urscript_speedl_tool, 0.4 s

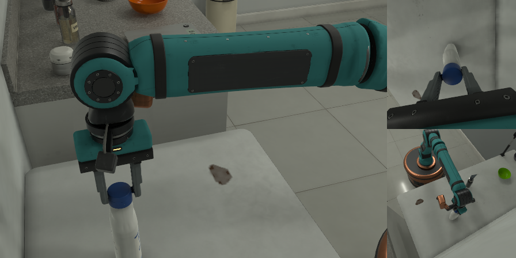R -122 499 514, 0 100 0, -95 0 -31, 43. Camera 1459, 0 59 81, 100 0 0

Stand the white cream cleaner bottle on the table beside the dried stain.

speedl(in_tool([-0.031, -0.048, -0.085, 0.01, 0.00, 0.00]), a=5)
rq_move(179)
